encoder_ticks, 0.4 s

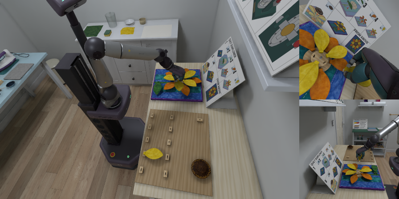R joints 24 11 52 110 -48 36 54, 507 144 133, 3 -7 -100, 100 3 3, 3, tips 15 34 124, 16 59 125, 7 45 63, -10 42 56, -22 42 51. Torso joints 556. Base. Camera 514 -606 883, -18 60 -78, 98 16 -11
2321,2173,2641,3302,1507,2456,2668,3,15,34,124,16,59,125,7,45,63,-10,42,56,-22,42,51,556,0,0,2048

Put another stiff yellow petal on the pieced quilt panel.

2053,2309,2559,3196,1326,2718,3048,0,16,48,120,18,45,120,7,45,63,-10,42,56,-21,41,52,556,0,0,2048
